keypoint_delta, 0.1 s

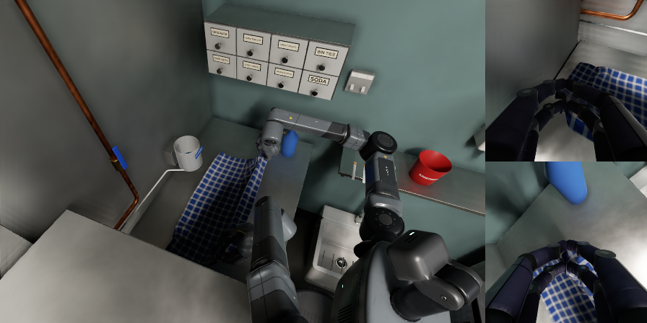R 130 915 826, 1 89 46, 55 38 -75, 0, tips 22 -5 177, 22 8 178, -22 9 176, -22 -10 177. L -70 890 313, -75 66 -7, -7 4 100, 0, tips 22 5 177, 22 -7 178, -22 -9 176, -22 10 177. Camera 1078, 1 77 64, 100 -1 0

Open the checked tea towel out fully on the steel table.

R522528496520508487525506478t500527484i500460475m500465479r500536479 L533531484508510507508509498t500474485i500539476m500535479r500462478
